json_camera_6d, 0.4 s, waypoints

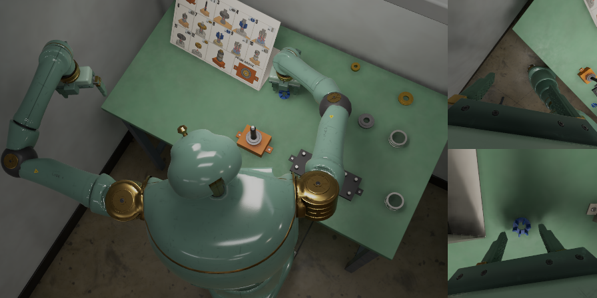R 226 -221 1821, 9 33 94, 96 21 -17, 66. L -419 -170 1484, 9 33 94, 100 -3 -8, 110. Base. Camera 2548, -9 -33 -94
{"right": {"position": [0.226, -0.221, 1.821], "rotation": [0.258, -0.918, 0.302, 0.962, 0.215, -0.169], "gripper": 0.066}, "left": {"position": [-0.419, -0.170, 1.484], "rotation": [-0.004, -0.942, 0.336, 0.996, -0.035, -0.084], "gripper": 0.110}, "base": [0.000, 0.000, 0.000]}

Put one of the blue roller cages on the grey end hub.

{"right": {"position": [0.225, -0.214, 1.839], "rotation": [0.258, -0.918, 0.302, 0.962, 0.214, -0.169], "gripper": 0.066}, "left": {"position": [-0.419, -0.170, 1.484], "rotation": [-0.004, -0.942, 0.336, 0.996, -0.035, -0.084], "gripper": 0.110}, "base": [0.000, 0.000, 0.001]}
